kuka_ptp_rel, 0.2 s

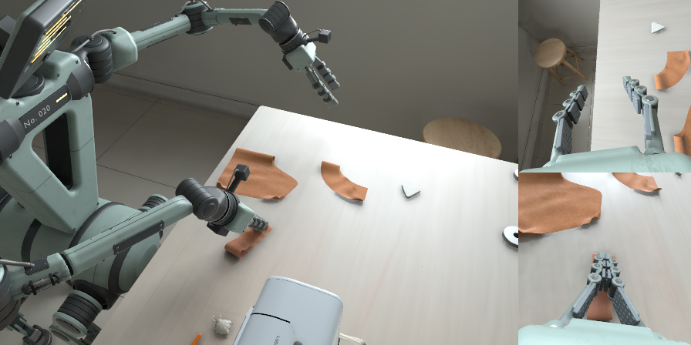R joints 95 36 -98 101 -84 45 -5, 593 35 22, 24 59 -77, 93 -38 0, 0. L joints 80 74 -63 104 -114 77 40, 635 437 129, 63 13 -77, 20 -98 0, 70. Torso joints 221. Camera 833 -577 768, -27 69 -67, 93 37 1

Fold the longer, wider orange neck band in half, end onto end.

R: PTP_REL {A1 0.47, A2 0.07, A3 0.33, A4 0.16, A5 0.36, A6 0.51, A7 0.14}
R: GRIP(1.4)
